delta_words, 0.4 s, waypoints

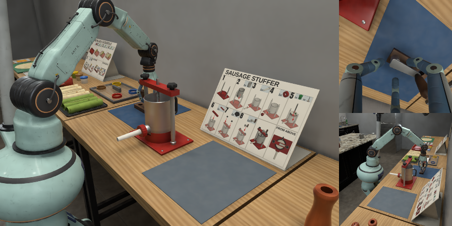R -110 480 1298, 0 100 0, -62 0 79, 55, tips 0 -36 146, 31 18 146, -31 17 146. Base. Camera 566, -1 40 92, 100 3 0

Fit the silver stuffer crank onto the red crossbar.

R right 1 down 13 tipaway 0 close 17t500503500i496497499m505498499 B500500500
